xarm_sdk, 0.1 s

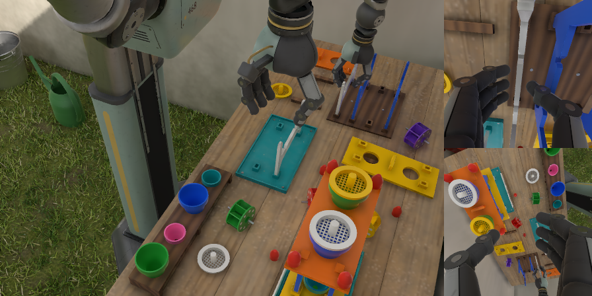R 400 -249 475, 0 0 -100, -97 23 0, 53, tips 0 -37 145, 23 34 146, 0 34 146, -23 34 146. L 421 399 81, -6 0 -100, 100 0 -6, 24, tips 0 21 144, 23 -20 146, 0 -20 146, -23 -20 146. Base. Camera 553 -768 943, -31 62 -72, 90 43 -1
right.set_servo_cartesian([399.9, -248.8, 475.0, 180.0, 0.2, -103.5])
right.set_gripper_position(357)
right.move_thumb(0.0, -36.5, 144.6)
right.move_index(23.0, 34.1, 146.3)
right.move_middle(0.0, 34.1, 146.3)
right.move_ring(-23.0, 34.2, 146.3)
left.set_servo_cartesian([421.0, 398.9, 80.9, -176.5, -0.1, 89.8])
left.set_gripper_position(160)
left.move_thumb(0.0, 21.4, 144.3)
left.move_index(23.0, -20.0, 146.4)
left.move_middle(0.0, -20.1, 146.4)
left.move_ring(-23.0, -20.1, 146.4)
base.move(0.0, 0.0, 0.0)

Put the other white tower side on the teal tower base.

right.set_servo_cartesian([399.5, -248.8, 475.1, 180.0, 0.2, -103.5])
right.set_gripper_position(359)
right.move_thumb(0.0, -36.7, 144.6)
right.move_index(23.0, 34.3, 146.1)
right.move_middle(0.0, 34.3, 146.1)
right.move_ring(-23.0, 34.3, 146.1)
left.set_servo_cartesian([420.1, 398.5, 69.9, -176.6, 0.0, 89.8])
left.move_thumb(0.0, 21.2, 144.3)
left.move_index(23.0, -20.1, 146.2)
left.move_middle(0.0, -20.2, 146.2)
left.move_ring(-23.0, -20.2, 146.2)
